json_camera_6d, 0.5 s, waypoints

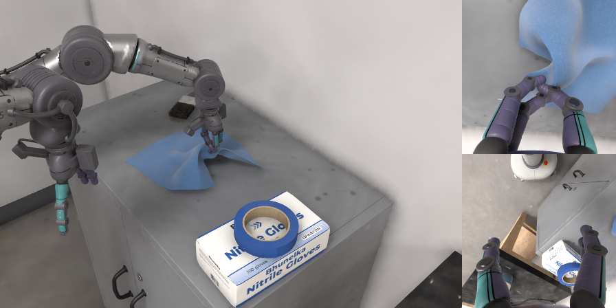R -217 67 627, -1 78 62, 10 -62 78, 83, tips 0 -50 96, 8 49 97, -8 49 97. L -38 -13 965, 4 75 65, -67 -46 58, 0, tips 0 3 94, 8 2 96, -8 16 89. Camera 662, 1 -78 -62
{"right": {"position": [-0.217, 0.067, 0.627], "rotation": [-0.995, -0.068, 0.076, 0.102, -0.617, 0.780], "gripper": 0.083, "thumb": [0.000, -0.050, 0.096], "index": [0.008, 0.049, 0.097], "middle": [-0.008, 0.049, 0.097]}, "left": {"position": [-0.038, -0.013, 0.965], "rotation": [-0.737, 0.466, -0.490, -0.675, -0.462, 0.576], "gripper": 0.000, "thumb": [0.000, 0.003, 0.094], "index": [0.008, 0.002, 0.096], "middle": [-0.008, 0.016, 0.089]}}

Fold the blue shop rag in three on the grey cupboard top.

{"right": {"position": [-0.217, 0.067, 0.627], "rotation": [-0.995, -0.068, 0.076, 0.102, -0.617, 0.780], "gripper": 0.083, "thumb": [0.000, -0.050, 0.096], "index": [0.008, 0.049, 0.097], "middle": [-0.008, 0.049, 0.097]}, "left": {"position": [-0.027, 0.011, 0.949], "rotation": [-0.726, 0.472, -0.500, -0.687, -0.457, 0.565], "gripper": 0.000, "thumb": [0.000, -0.019, 0.077], "index": [0.008, 0.024, 0.080], "middle": [-0.008, 0.021, 0.084]}}
